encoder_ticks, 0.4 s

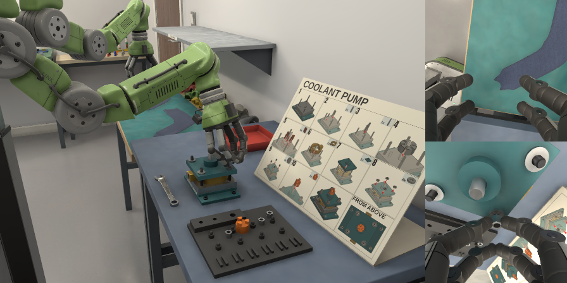R joints -25 4 25 80 113 125 115, 532 -94 97, 27 -31 -91, 76 65 0, 7, tips 19 -10 145, 18 12 146, -18 4 144, -18 -6 144. L joints 59 -12 68 57 120 148 -97, 296 561 170, 0 0 -100, 92 39 0, 55, tips 19 35 146, 18 -36 146, -18 -35 147, -18 35 146. Torso joints 839. Base. Camera 369 -899 481, 13 92 -38, 99 -14 -1
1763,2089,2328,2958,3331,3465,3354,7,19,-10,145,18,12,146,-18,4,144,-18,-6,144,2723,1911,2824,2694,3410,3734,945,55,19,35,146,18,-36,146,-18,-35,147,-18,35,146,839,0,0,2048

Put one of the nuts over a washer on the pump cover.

1780,2276,2278,2742,3139,3761,3693,0,19,6,137,18,-14,132,-18,-17,132,-18,15,132,2723,1909,2826,2695,3409,3736,944,55,19,35,146,18,-36,146,-18,-35,147,-18,35,146,839,0,0,2048
